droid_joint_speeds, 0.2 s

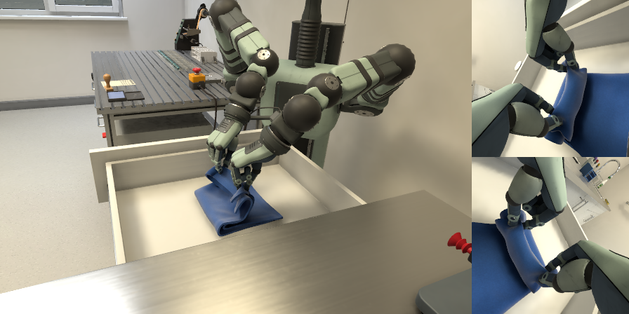R joints 143 1 46 98 57 -13 18, 540 -70 848, 0 0 -100, 94 -34 0, 0, tips 12 37 104, 13 51 105, 6 38 53, -8 36 47. L joints 124 10 47 67 18 -44 -70, 594 4 849, -1 -1 -100, -34 94 0, 0, tips 12 -36 104, 13 -51 105, 6 -38 53, -8 -36 47. Torso joints 508. Camera 1155 200 1221, -83 -32 -45, -38 92 4

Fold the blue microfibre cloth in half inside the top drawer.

[-0.01, -0.01, 0.00, 0.01, 0.00, 0.02, 0.02, 1.00, 0.000, 0.000, 0.000, 0.000, 0.000, 0.000, 0.000, 0.000, 0.000, 0.000, 0.000, 0.000, 0.00, 0.01, 0.00, 0.03, 0.00, 0.02, 0.00, 1.00, 0.000, 0.000, 0.000, 0.000, 0.000, 0.000, 0.000, 0.000, 0.000, 0.000, 0.000, 0.000, 0.000]
